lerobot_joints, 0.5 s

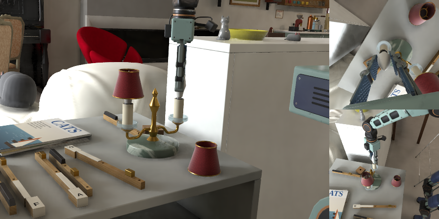R joints -28 52 -28 82 28 54 114, 598 108 190, -1 1 -100, -85 52 1, 33. Torso joints 430. Camera -404 650 384, 87 -43 -23, -43 -90 5
{"j1.pos": -28.4, "j2.pos": 51.8, "j3.pos": -28.4, "j4.pos": 81.9, "j5.pos": 28.1, "j6.pos": 53.9, "j7.pos": 113.7, "grip.pos": 24, "t1.pos": 430.0}

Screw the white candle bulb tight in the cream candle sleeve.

{"j1.pos": -26.8, "j2.pos": 51.3, "j3.pos": -25.7, "j4.pos": 81.9, "j5.pos": 25.4, "j6.pos": 53.2, "j7.pos": 103.7, "grip.pos": 35, "t1.pos": 430.0}
